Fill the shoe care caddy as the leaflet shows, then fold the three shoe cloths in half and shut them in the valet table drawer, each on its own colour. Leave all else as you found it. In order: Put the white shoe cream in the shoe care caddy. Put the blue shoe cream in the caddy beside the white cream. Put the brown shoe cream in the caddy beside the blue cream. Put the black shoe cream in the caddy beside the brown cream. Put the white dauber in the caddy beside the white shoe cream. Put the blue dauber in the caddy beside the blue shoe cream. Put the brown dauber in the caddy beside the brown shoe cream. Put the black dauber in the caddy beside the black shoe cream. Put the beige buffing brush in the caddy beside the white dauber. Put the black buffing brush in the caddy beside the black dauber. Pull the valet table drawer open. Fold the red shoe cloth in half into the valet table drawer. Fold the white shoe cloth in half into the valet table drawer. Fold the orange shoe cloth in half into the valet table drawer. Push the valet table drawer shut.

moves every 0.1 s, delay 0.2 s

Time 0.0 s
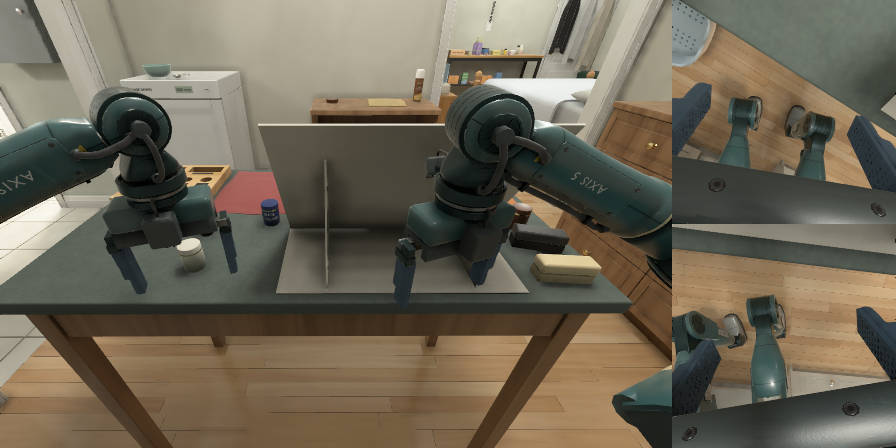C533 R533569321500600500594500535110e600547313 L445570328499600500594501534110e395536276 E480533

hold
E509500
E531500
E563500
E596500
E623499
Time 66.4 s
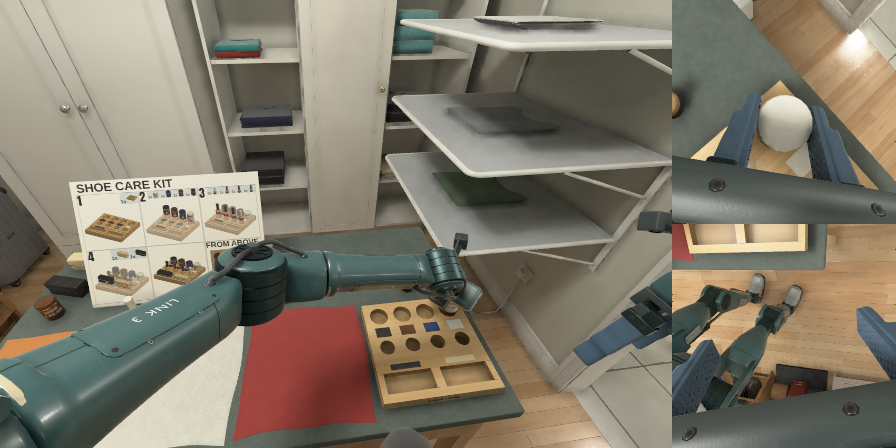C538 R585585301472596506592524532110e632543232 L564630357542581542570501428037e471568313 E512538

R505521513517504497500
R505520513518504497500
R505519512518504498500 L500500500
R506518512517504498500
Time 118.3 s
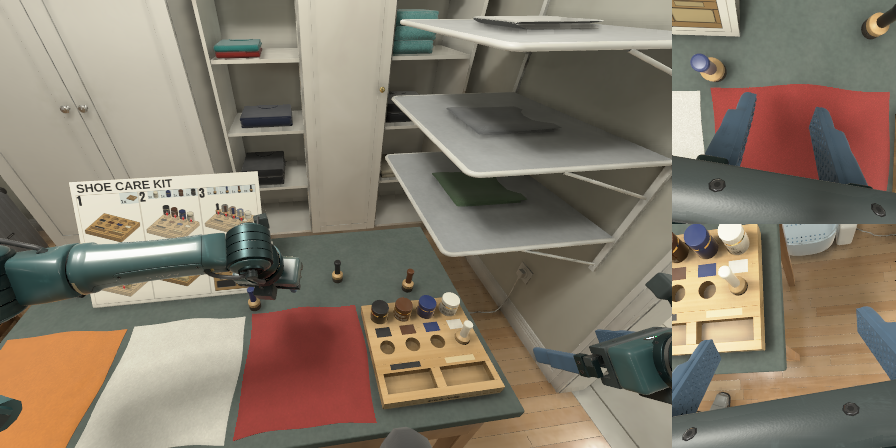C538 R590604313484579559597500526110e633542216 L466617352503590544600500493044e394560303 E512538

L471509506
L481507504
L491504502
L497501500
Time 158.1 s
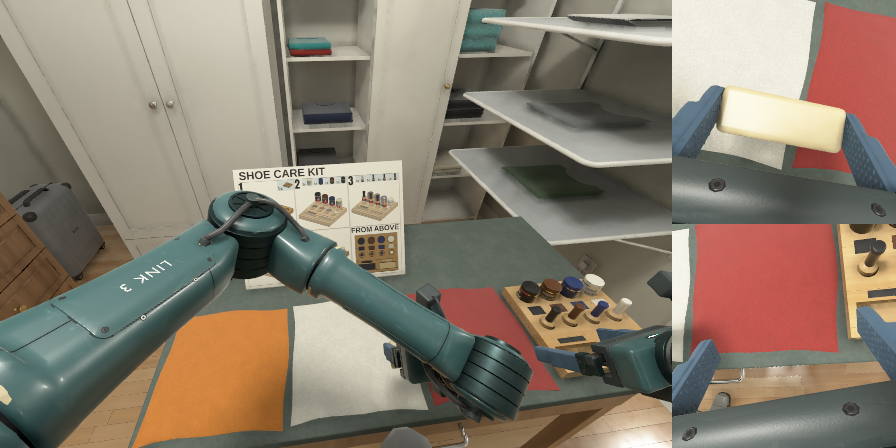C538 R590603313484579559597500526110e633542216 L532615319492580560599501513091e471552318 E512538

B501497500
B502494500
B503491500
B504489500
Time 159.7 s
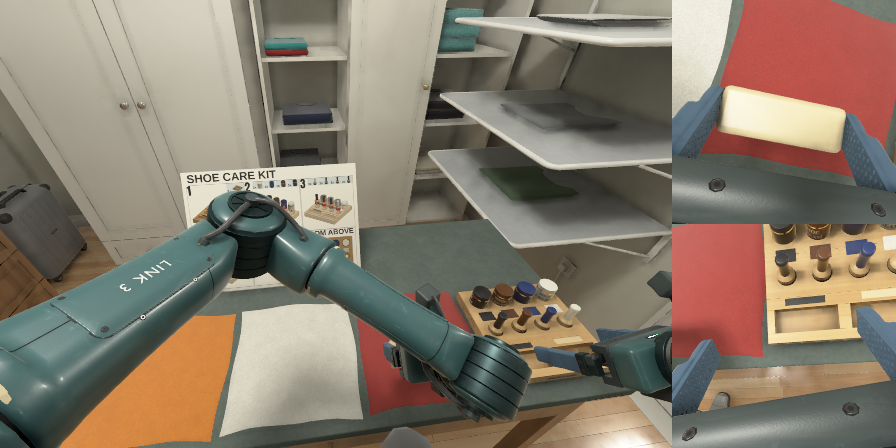C538 R590603313484579559597500526110e630542216 L532615319492580560599501513091e469552318 E512538

B513462500
B513462500
B513462500
B514461500
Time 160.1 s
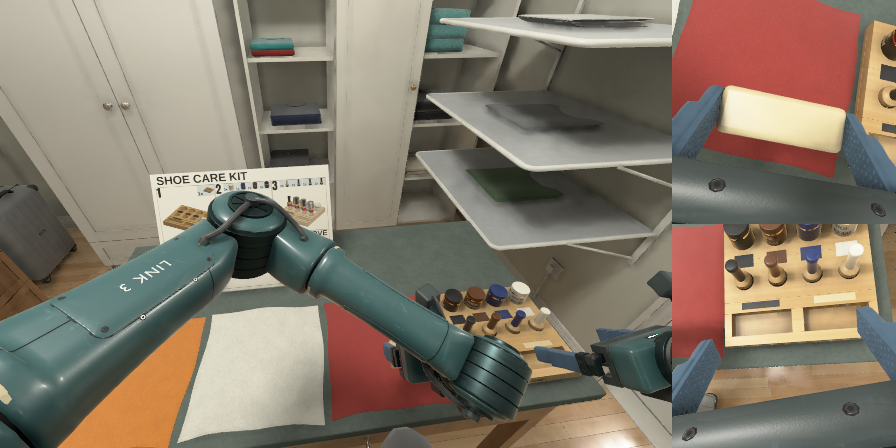C538 R590603313484579559597500526110e630542216 L532615319492580560599501513091e469552318 E512538

B514461499
B513461499
B513461500
B513462500
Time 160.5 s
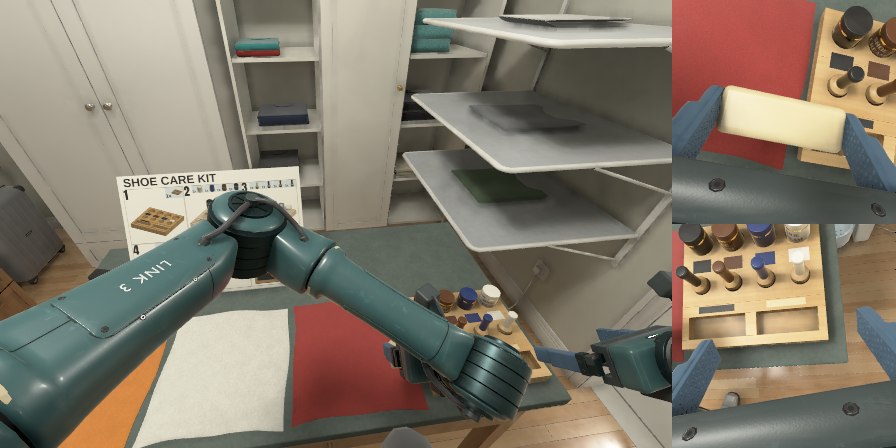C538 R590603313484579559597500526110e630542216 L532615319492580560599501513091e469552317 E512538

B513463500
B513464500
B512465500
B512467500
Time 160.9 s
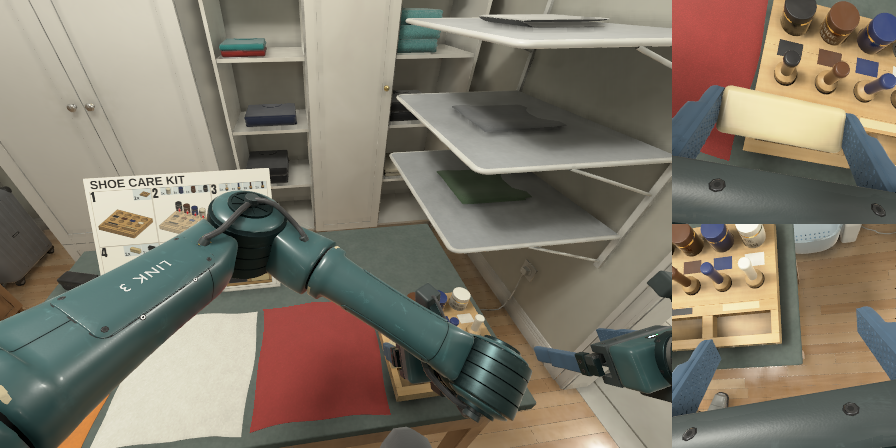C538 R590603313484579559597500526110e630542216 L532615319492580560599501513091e469552318 E512538

B511469500
B510470500
B509472500
B509474500
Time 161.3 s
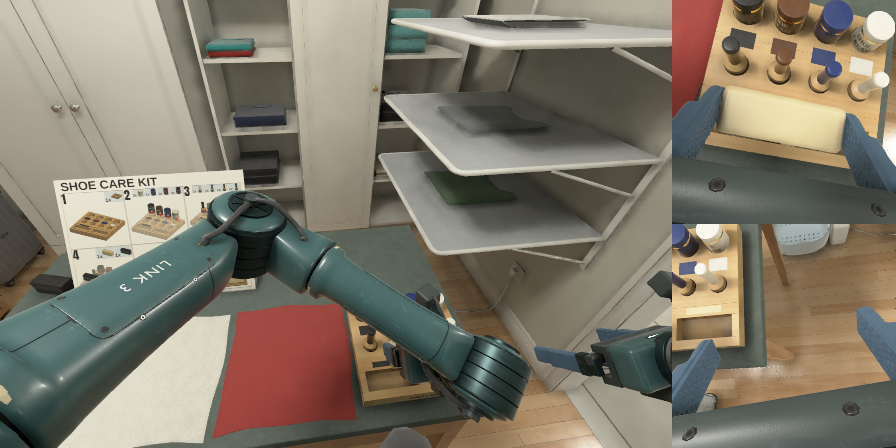C538 R590603313484579559597500526110e631542216 L532615319492580560599501513091e469552318 E512538

B508477500
B507480500
B507482500
B506484500
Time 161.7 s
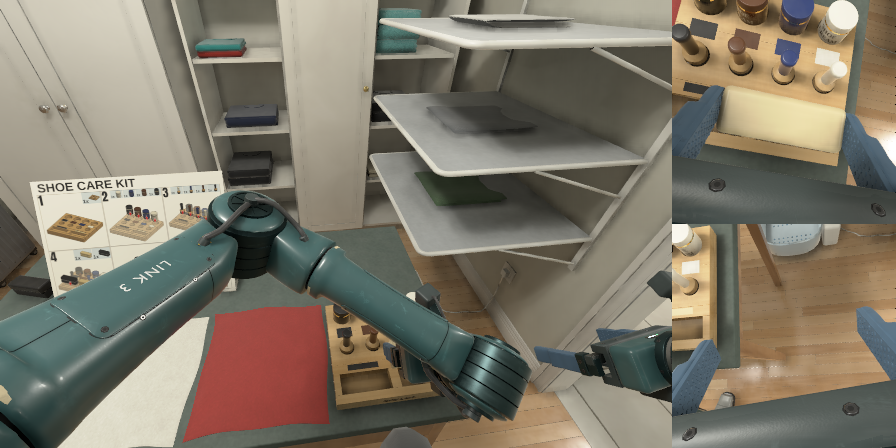C538 R590604313484579559597500526110e631542216 L532615319491580560599501513091e470552318 E512538

B504487500
B503490500
B502493500
B502496500
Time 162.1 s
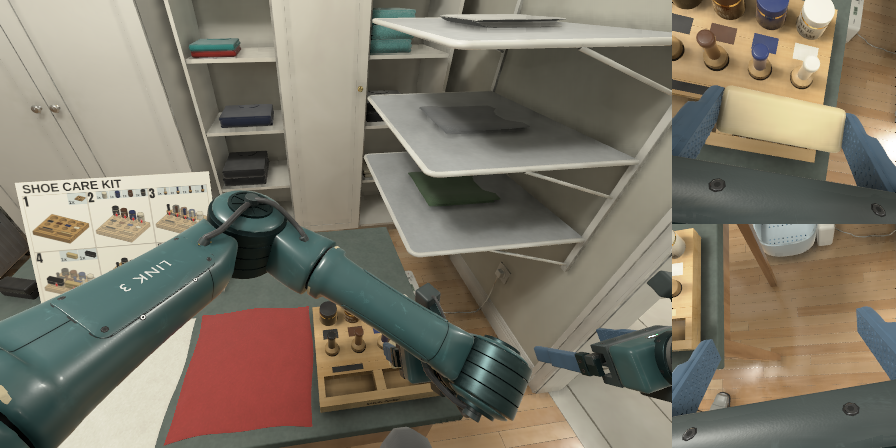C538 R590604313484579559597500526110e632542216 L532615319491580559599501513091e470552318 E512538

hold
hold
hold
hold
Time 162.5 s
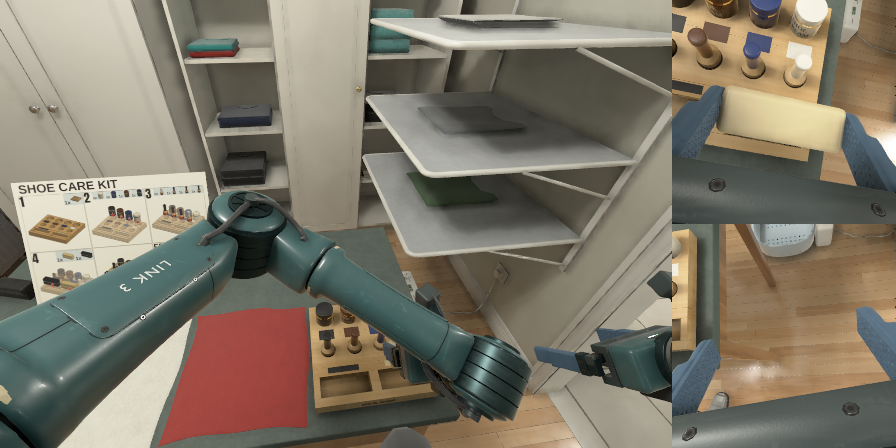C538 R590603313484579559597500526110e633542216 L532615319492580560599501513091e471552318 E512538

hold
L499509500
L497518500
L497526500
L496529500
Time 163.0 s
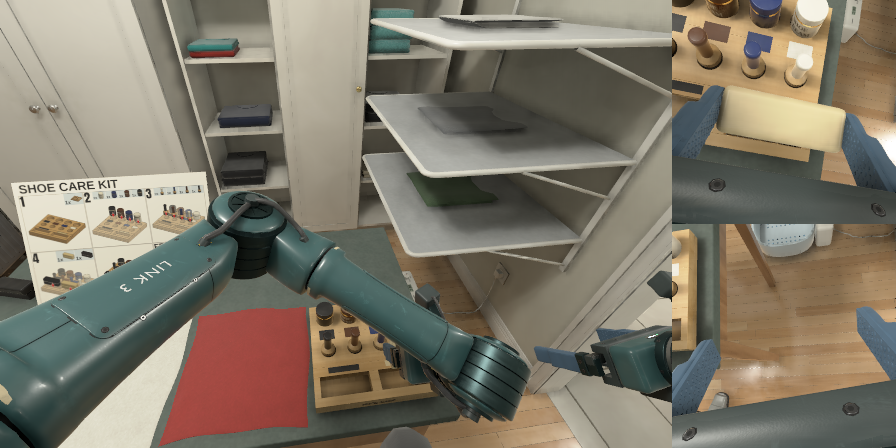C538 R590603313484579559597500526110e633542216 L532617319491580559599501513091e471552318 E512538

L496526500
L497520500
L498510499
L499503499
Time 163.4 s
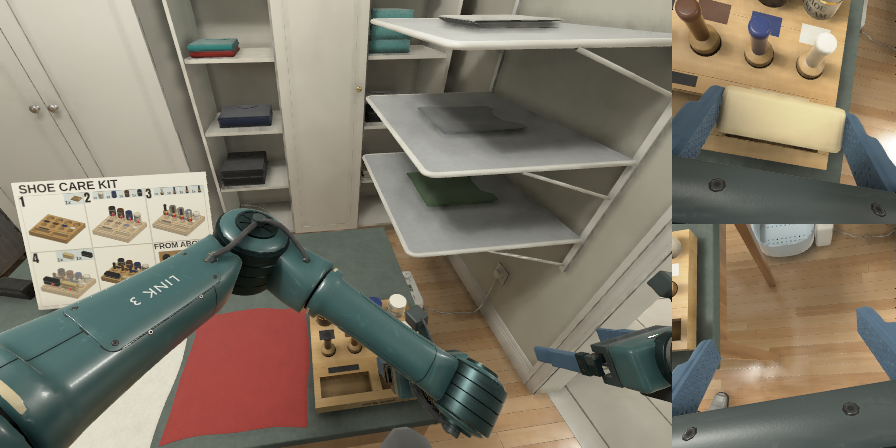C538 R590603313484579559597500526110e633542216 L530628319491580560599501513091e471558316 E512538

hold
hold
L500503500
L500507499500499500500
L500508499
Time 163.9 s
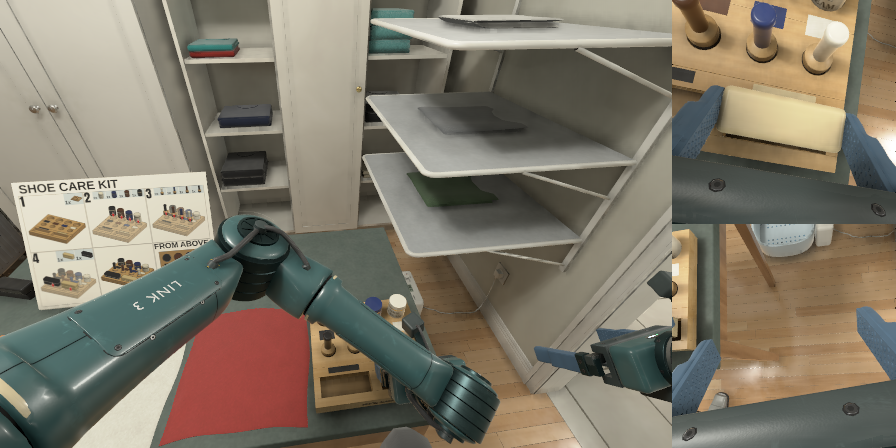C538 R590603313484579559597500526110e633542216 L530631319492580560599501513091e471559316 E512538

L500509500
L500508500
L500507500
L500504500
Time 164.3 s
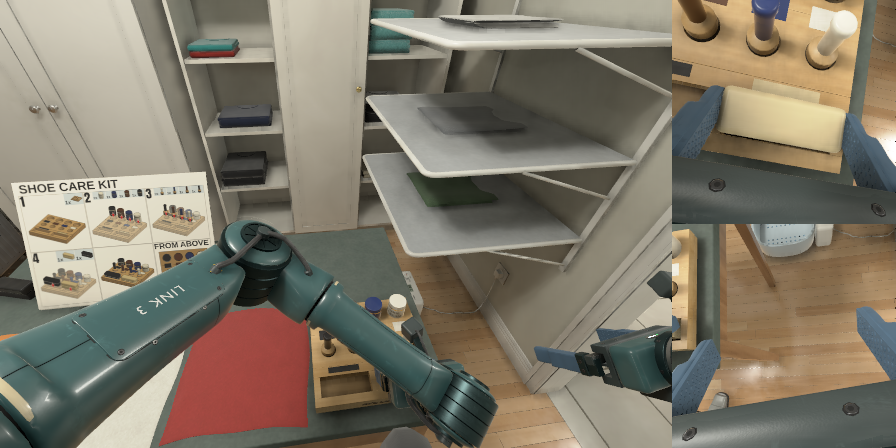C538 R590603313484579559597500526110e633542216 L530634318491580559599501514091e471561315 E512538

hold
hold
L500503500500500500514
L500503500500500500512
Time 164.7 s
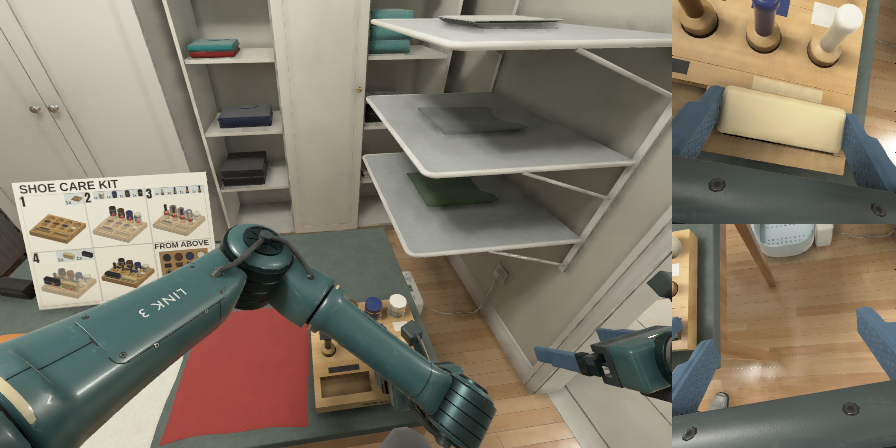C538 R590603313484579559597500526110e633542216 L530635319491580560599501514091e472562315 E512538

hold
hold
hold
hold
L501490498
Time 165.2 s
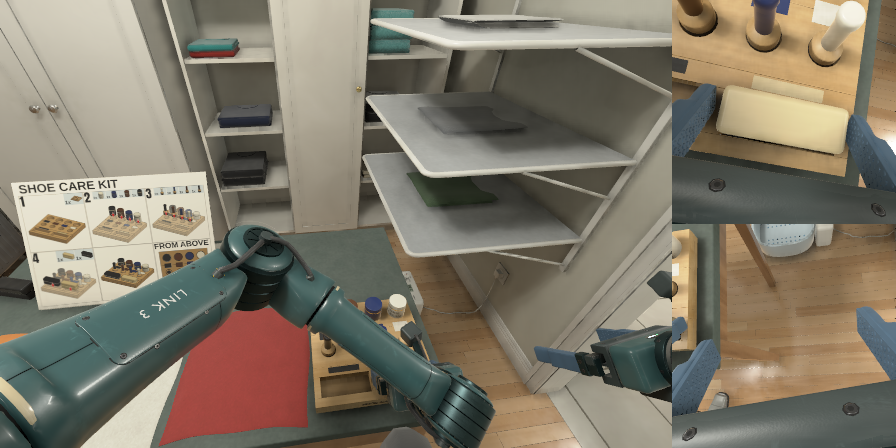C538 R590603313484579559597500526110e633542216 L530636318491580560599501514103e472562315 E512538

L502480496
L502473495
L500470495e497488505
L493470498499500500500
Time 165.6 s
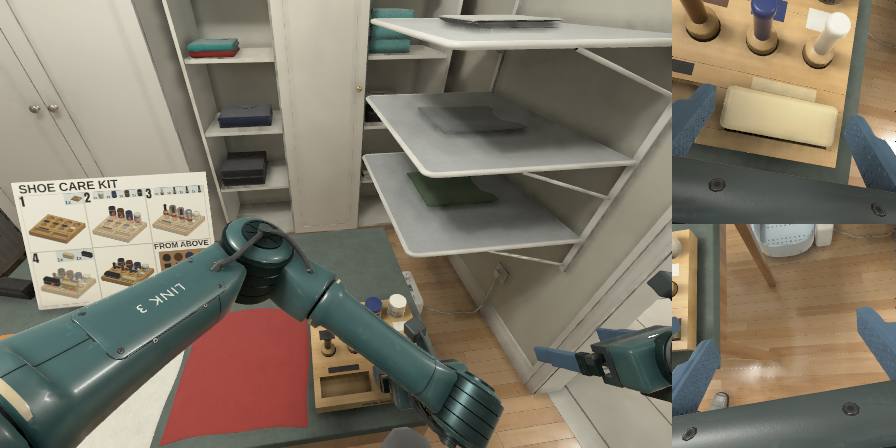C538 R590603313484579559597500526110e633542216 L530630317491580560599501514103e472560315 E512538

L483474503499501500500
L470482511499502500500
L460490517498503500500
L456495520497503500500
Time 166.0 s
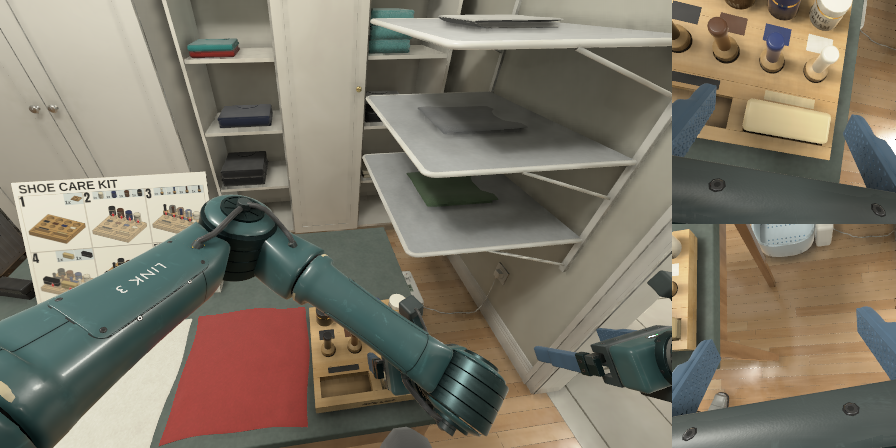C538 R590603313484579559597500526110e633542216 L525618317492580559599500512103e467554319 E512538

L455495521497503500500
L454494521497503500500
L453494521497503500500
L454494521497502501500
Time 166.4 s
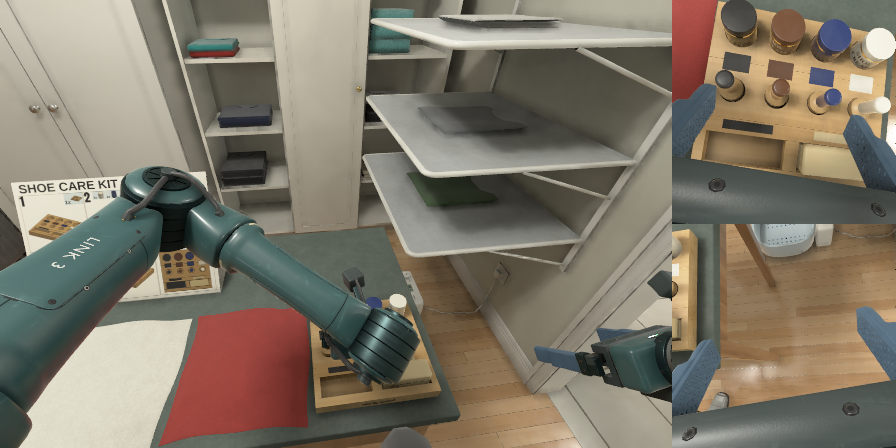C538 R590603313484579559597500526110e633542216 L506615326496583556600500507103e446547324 E512538

L454494521497502501500
L454495519497503500500
L454497518497503500500
L453497519498503500500
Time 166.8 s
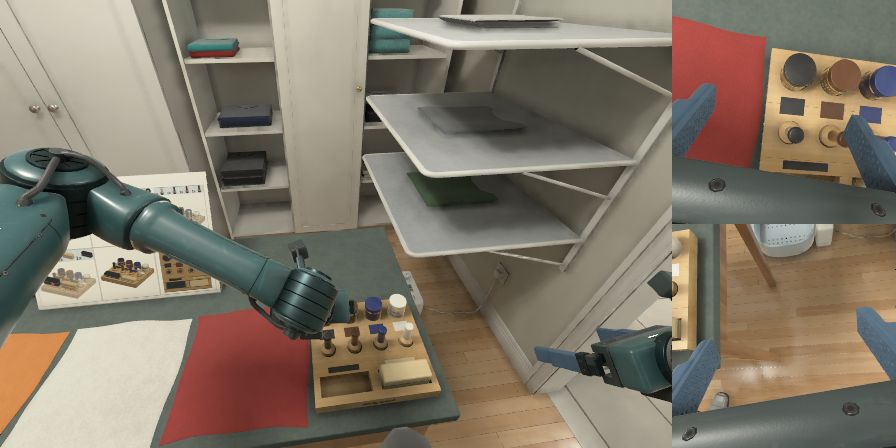C538 R590603313484579559597500526110e633542216 L485613335497585552600501503103e421540321 E512538

L454498520498503500500
L454499522499503500500
L454500522499502501500
L454500521499502501500
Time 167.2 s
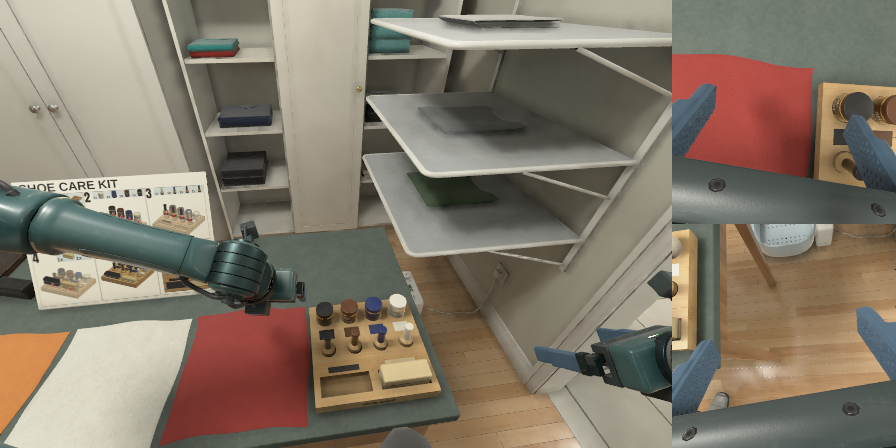C538 R590603313484579559597500526110e633542216 L465612343501587549600501498103e397536309 E512538

L454500520499503500505
L453500520499503500500
L453500520499503500500
L455501520499503500497
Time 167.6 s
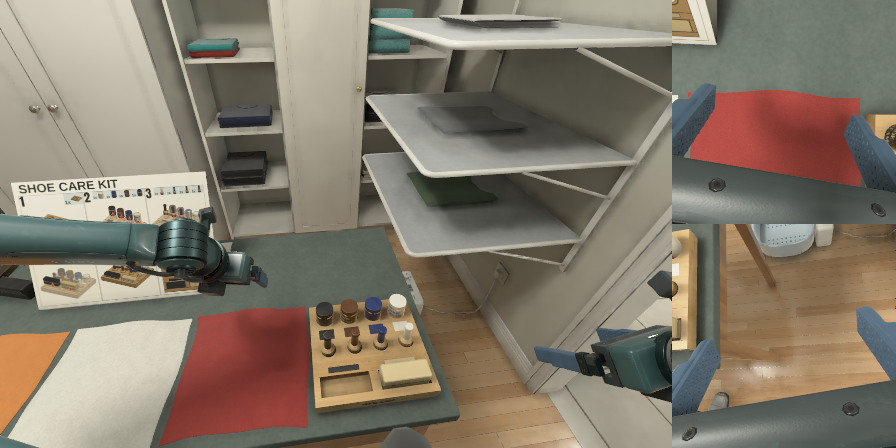C538 R590603313484579559597500526110e633542216 L444612352502588548600501494108e383535295 E512538

L457501520499503501500
L458501519499503501500
L461502517499502500500e496498491
L468502514500502500500
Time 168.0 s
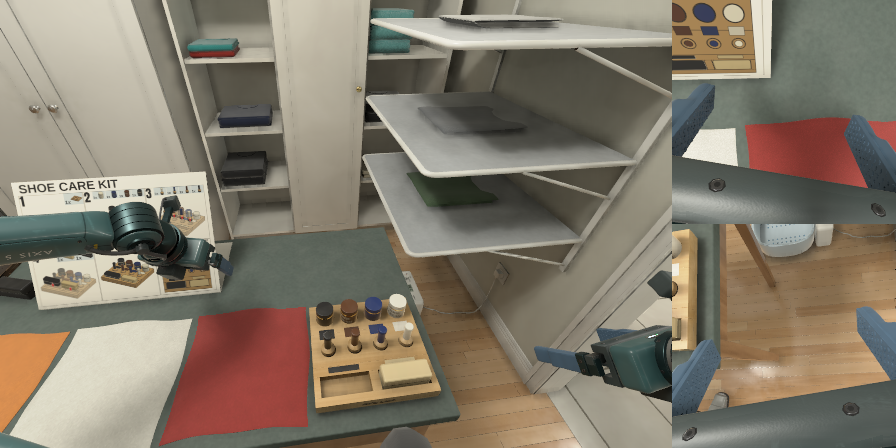C538 R590603313484579559597500526110e633542216 L425612361504589546599501489105e375536284 E512538

L478501511
L489501505
hold
hold
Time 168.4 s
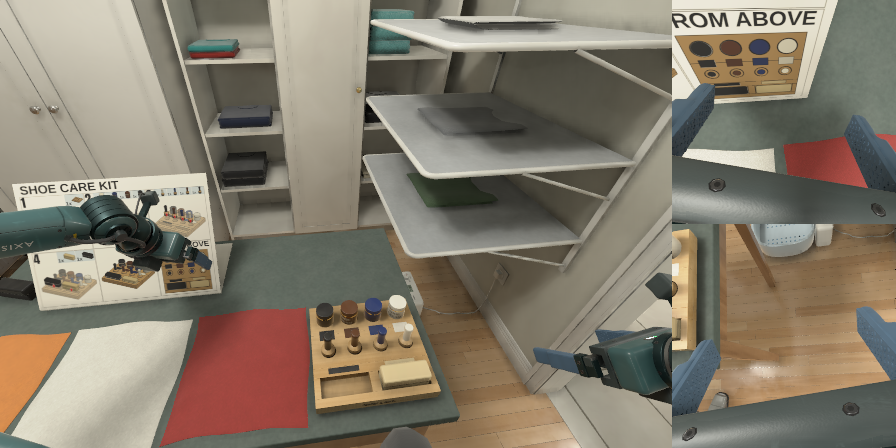C538 R590604313484579559597500526110e633542216 L413614367506589546599501487105e374537281 E512538

L500500500
hold
B499502500
B498504500
B498507500
L499500499499500500500 B497511500
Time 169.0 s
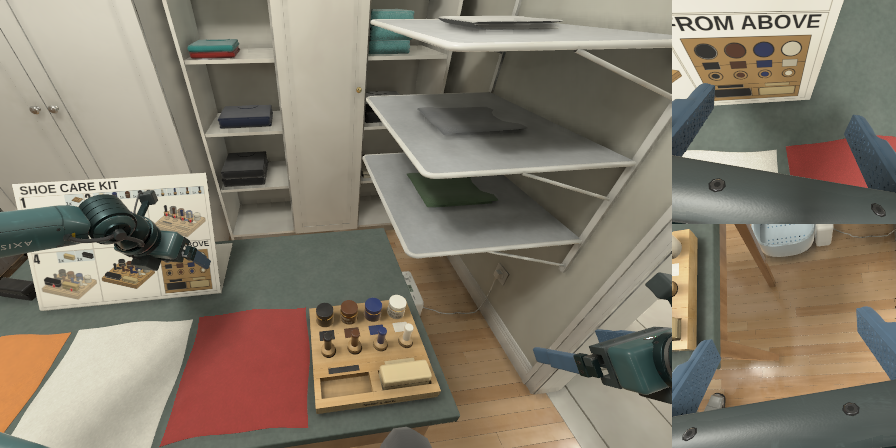C538 R590604313484579559597500526110e632542216 L412613367505589546599501487105e373537281 E512538

B495514500
B494516500
L500500500 B493518501
B492522501
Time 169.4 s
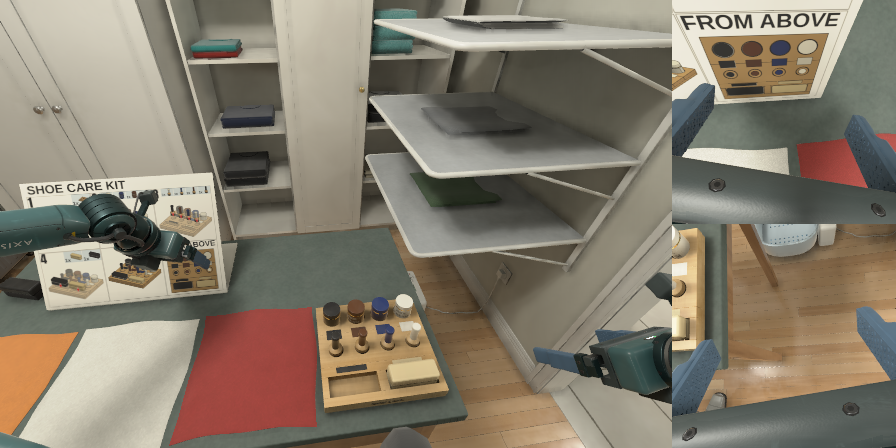C538 R590604313484579559597500526110e632542216 L412613366505589545599501487105e373537281 E512538

B492524500
B491526500
B490529500
B489531501
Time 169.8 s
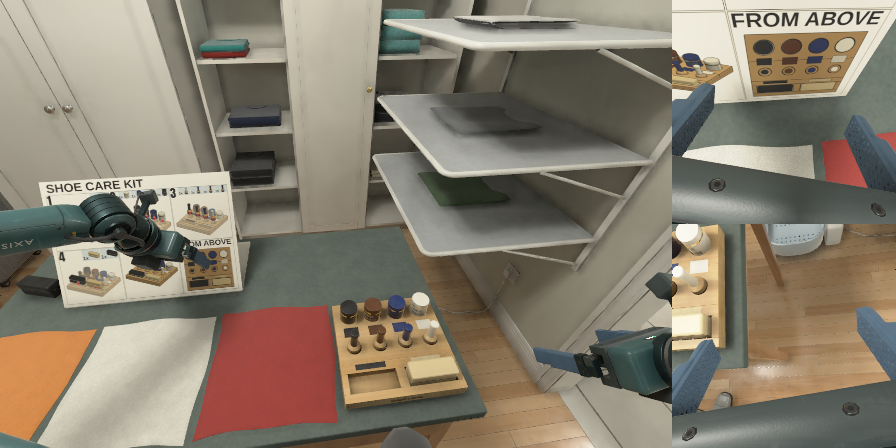C538 R590604313484579559597500526110e633542216 L412613367505589545599501487105e374537281 E512538

B489532501
B488534500
B488535500
B487536501
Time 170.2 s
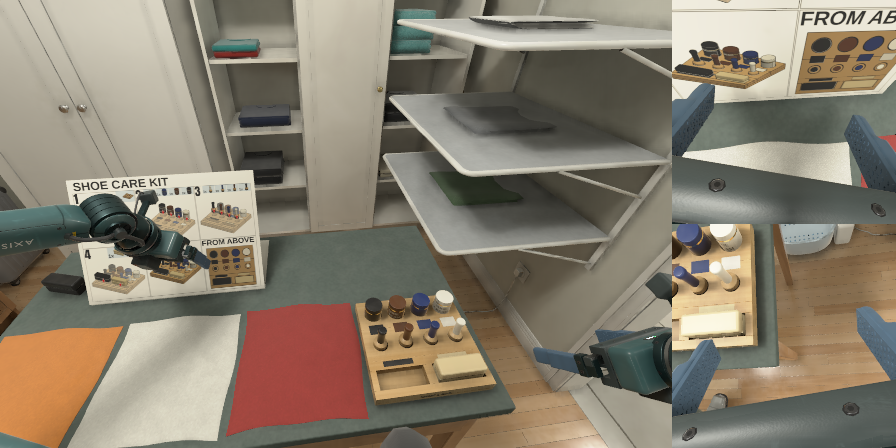C538 R590604313484579559597500526110e633542216 L412613367505589545599501487105e374537281 E512538

B487537501
B487538500
B486539500
B486539501
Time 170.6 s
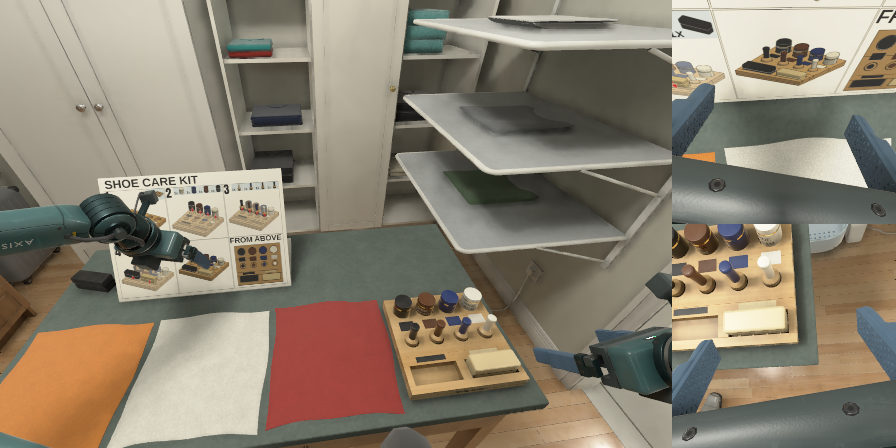C538 R590604313484579559597500526110e633542216 L412614367505589545599501487105e374537281 E512538

B486539501
B486539500
B486539500
B487538501
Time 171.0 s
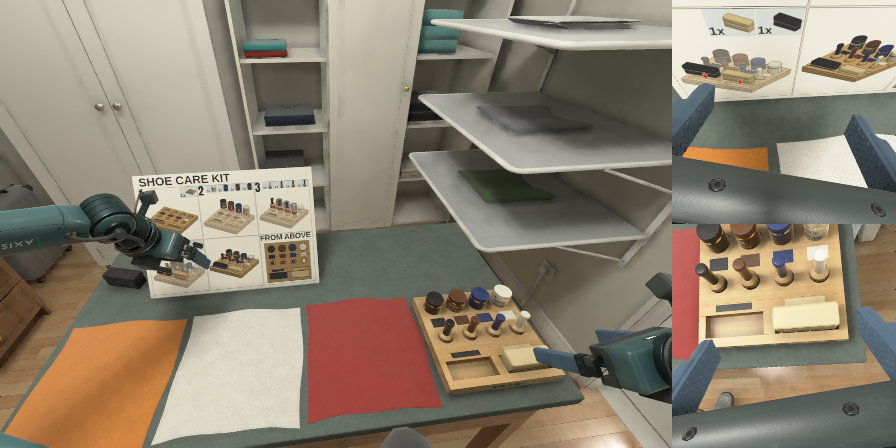C538 R590604313484579559597500526110e633542217 L412614367505589545599501487105e374537282 E512538

B487537501
B488536500
B488535500
B488533501
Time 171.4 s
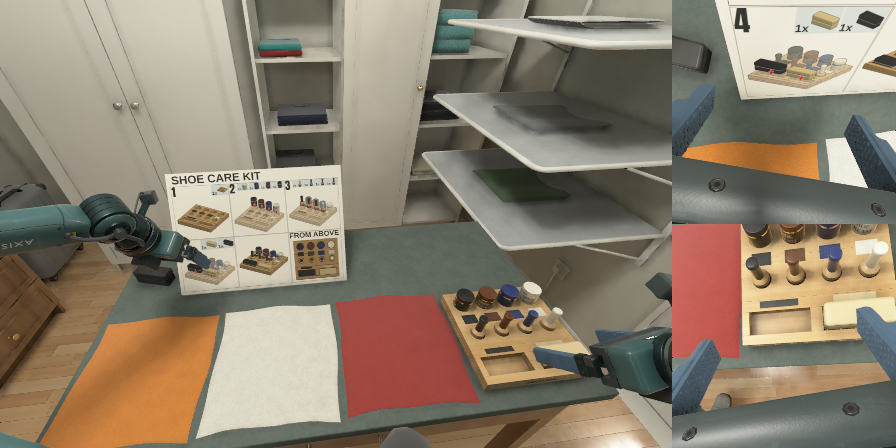C538 R590604313484579559597500526110e633542216 L412614367505589545599501487105e374537281 E512538

B489530501
B490529500
B491527500
B491525501
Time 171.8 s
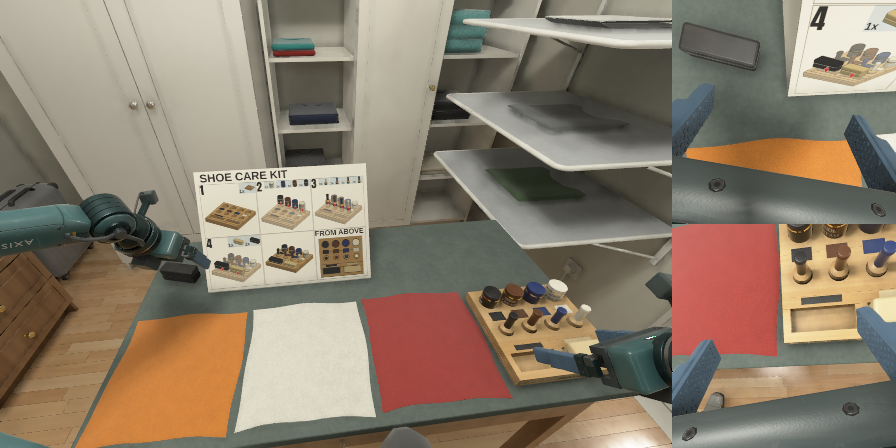C538 R590604313484579559597500526110e633542216 L412614367505589545599501487105e374537281 E512538

B492522501
B493520500
B494517500
B495514500
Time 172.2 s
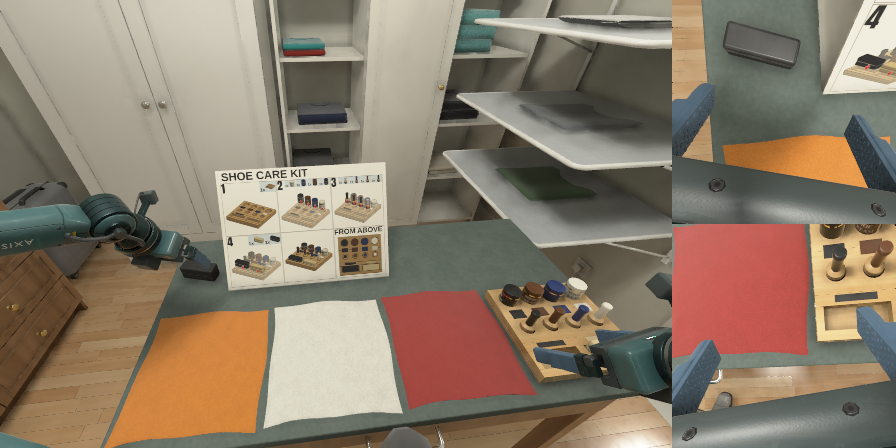C538 R590604313484579559597500526110e633542216 L412614367505589545599501487105e374537281 E512538

B496511500
B497509500
B498506500
hold
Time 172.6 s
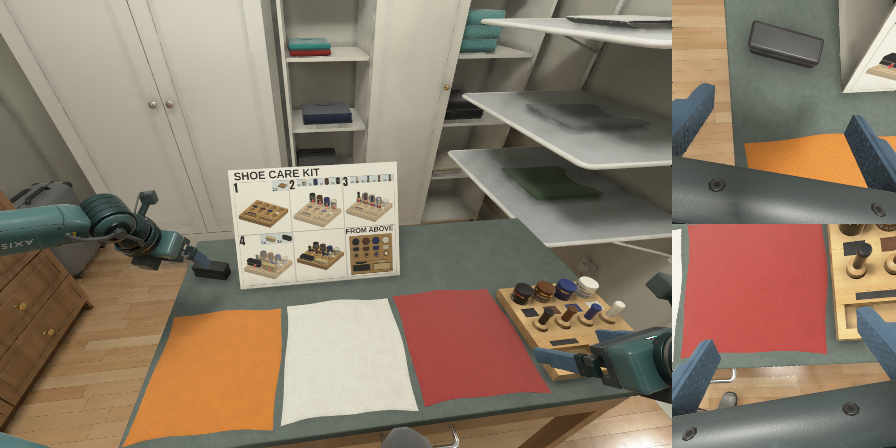C538 R590604313484579559597500526110e633542216 L412614367505589545599501487105e374537281 E512538

hold
hold
hold
hold
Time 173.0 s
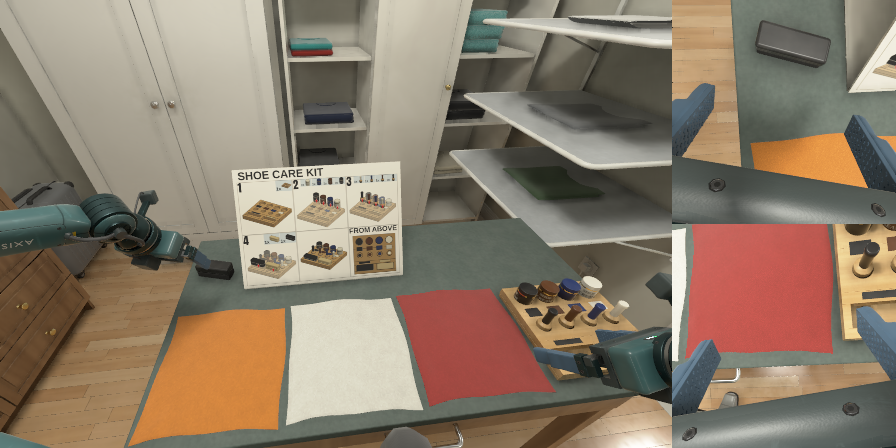C538 R590604313484579559597500526110e633542216 L412614367505589545599501487105e374537281 E512538

L501505505
L502510511
L503517519500501500500
L504522524500501500503
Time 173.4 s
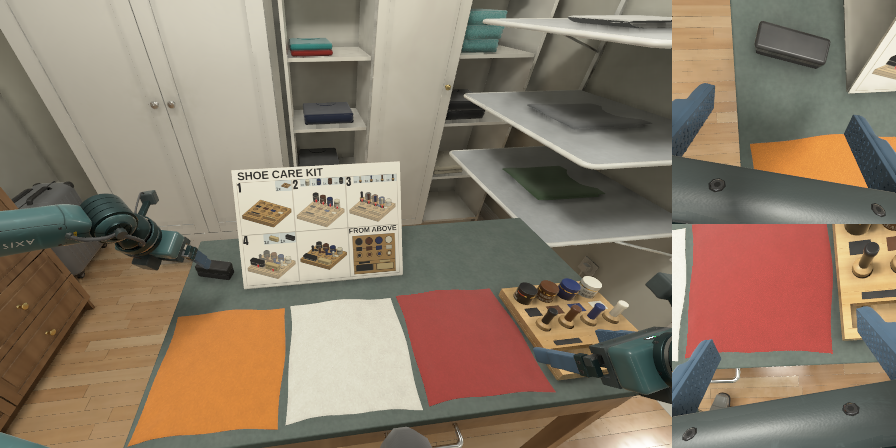C538 R590604313484579559597500526110e633542217 L413614367505589545599501487105e374537283 E512538

L504525526500501500500
L503525525501501500500
L503524521501501500496
L502522517
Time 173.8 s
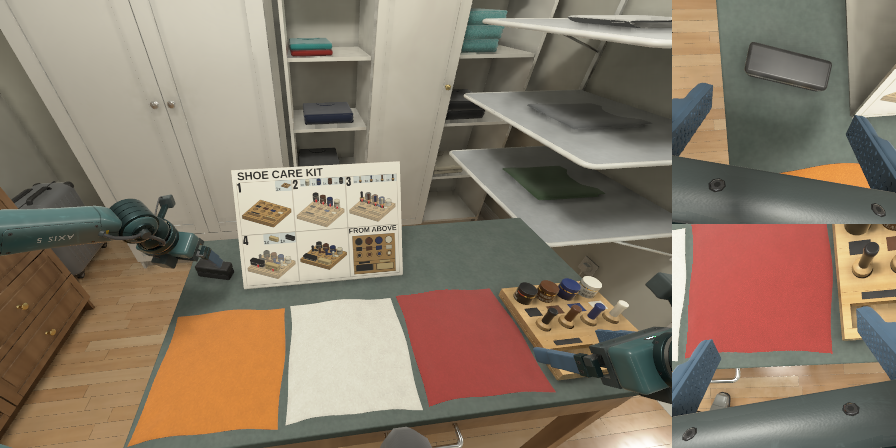C538 R590604313484579559597500526110e633542216 L414623377506589544599501486108e381539293 E512538

L502521514
L503521512
L503518510
L502513507
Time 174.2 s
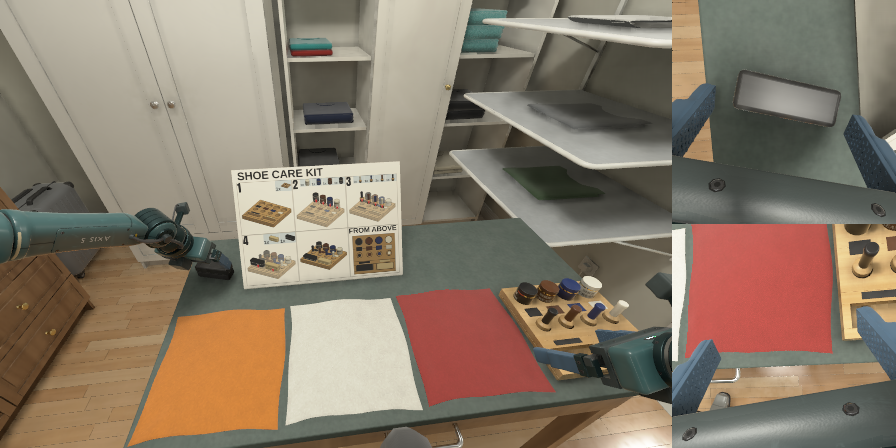C538 R590604313484579559597500526110e633542216 L415634385506589545599501485104e388544301 E512538

L501506503
hold
hold
L500500500500500500494
